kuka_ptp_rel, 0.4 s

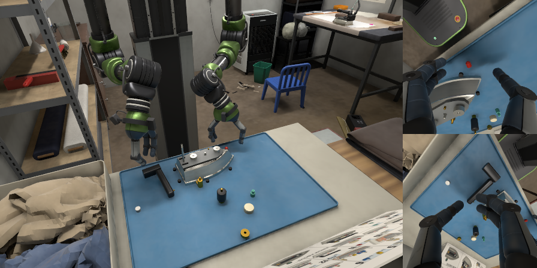R joints -13 -14 121 -30 -80 -134, 416 -198 958, 0 -1 -100, -82 58 0, 22, tips 0 -20 146, 12 19 147, -12 19 147. L joints -43 -20 107 -43 -91 -85, 316 112 855, 4 3 -100, 63 77 5, 86, tips 0 52 146, 12 -50 147, -12 -52 147. Torso joints 749. Base. Camera 975 -220 1419, -76 26 -59, 36 93 -4

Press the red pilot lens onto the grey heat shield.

L: GRIP(47.7)
L: SET_thumb({thumb_x 0.0, thumb_y -15.5, thumb_z -16.0})
L: SET_index({index_x 0.0, index_y 15.7, index_z -15.9})
L: SET_middle({middle_x 0.0, middle_y 15.2, middle_z -16.3})
